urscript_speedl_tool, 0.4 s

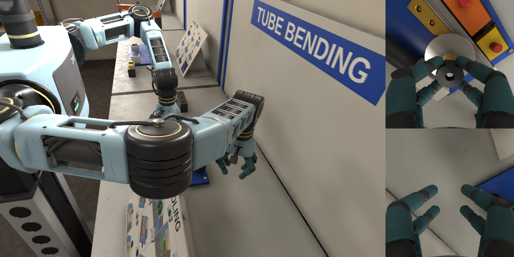R 134 524 477, 0 100 0, -94 0 34, 32, tips 18 -24 131, 19 24 131, -19 24 131, -19 -24 131. L -80 562 694, 1 100 0, -85 1 53, 16, tips 20 15 129, 19 -17 130, -19 -15 130, -19 16 129. Base. Camera 685, 1 62 79, 100 -2 0

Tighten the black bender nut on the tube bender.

speedl(in_tool([0.000, 0.000, 0.000, 0.00, 0.00, 0.00]), a=5) # right
rq_move(182) # right
set_thumb([0.000, 0.000, 0.000]) # right
set_index([0.000, 0.000, 0.000]) # right
set_middle([0.000, 0.000, 0.000]) # right
set_ring([0.000, 0.000, 0.000]) # right
speedl(in_tool([0.000, -0.001, -0.002, 0.00, 0.00, -0.05]), a=5) # left
rq_move(207) # left
set_thumb([0.004, 0.057, 0.024]) # left
set_index([-0.003, -0.092, 0.051]) # left
set_middle([-0.003, -0.084, 0.043]) # left
set_ring([-0.003, 0.086, 0.047]) # left
set_base([0.000, 0.000, 0.000])
